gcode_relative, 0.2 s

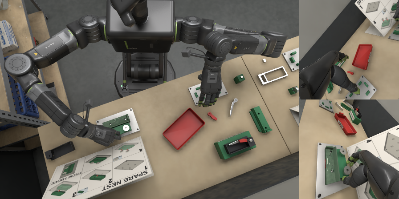R 511 -138 58, 0 -1 -100, 27 96 -1, 42, tips 15 18 124, 24 75 125, 7 75 126, -10 40 66, -22 39 59. L 340 253 203, 0 0 -100, -100 -2 0, 96, tips 15 12 123, 21 -106 124, 4 -106 125, -13 -107 122, -28 -104 102. Base. Camera 574 45 1009, -23 0 -97, -1 100 0

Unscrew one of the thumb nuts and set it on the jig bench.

T1 G91 G1 X-0.4 Y0.4 Z-0.8 A0.2 B0.3 C-16.5 S42.2
T2 G91 G1 X0.5 Y0.1 Z-0.2
